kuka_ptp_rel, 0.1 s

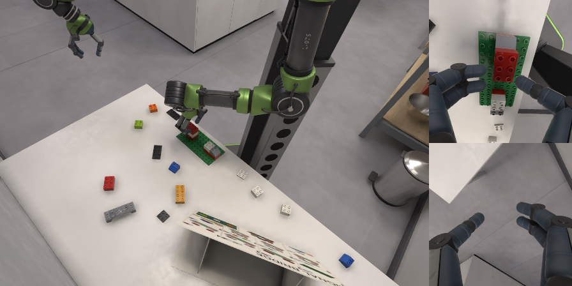R joints 0 51 24 -1 -116 -1, 646 -227 964, -1 0 -100, 100 1 -1, 46, tips 0 -33 146, 12 31 146, -12 31 146. L joints -21 -16 97 36 -103 59, 266 80 833, -3 -2 -100, -79 -61 3, 36, tips 0 27 128, 12 -26 130, -12 -26 130. Torso joints 776. Base. Camera 376 740 1629, -19 -58 -80, -98 17 11

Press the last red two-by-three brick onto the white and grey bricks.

R: PTP_REL {A1 0.00, A2 0.06, A3 -0.14, A4 0.00, A5 0.07, A6 0.00}
L: PTP_REL {A1 3.27, A2 0.20, A3 0.60, A4 1.08, A5 2.08, A6 3.83}
L: GRIP(43.6)
